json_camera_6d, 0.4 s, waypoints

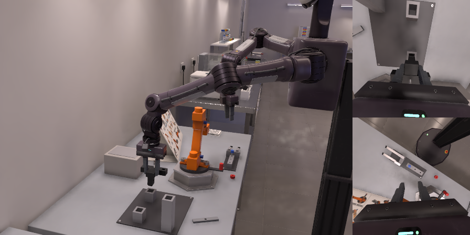R 270 -3 1668, 6 95 30, 35 26 -90, 36. L -99 217 1317, -3 94 34, -96 -12 25, 35. Base. Camera 1525, 4 -96 -29
{"right": {"position": [0.270, -0.003, 1.668], "rotation": [0.935, -0.161, 0.317, 0.350, 0.262, -0.900], "gripper": 0.036}, "left": {"position": [-0.099, 0.217, 1.317], "rotation": [-0.278, 0.320, -0.906, -0.960, -0.118, 0.254], "gripper": 0.035}, "base": [0.000, 0.000, 0.000]}

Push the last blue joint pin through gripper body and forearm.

{"right": {"position": [0.292, 0.074, 1.714], "rotation": [0.982, -0.147, 0.115, 0.154, 0.291, -0.944], "gripper": 0.033}, "left": {"position": [-0.099, 0.217, 1.317], "rotation": [-0.278, 0.321, -0.905, -0.960, -0.118, 0.254], "gripper": 0.000}, "base": [0.000, 0.000, 0.000]}
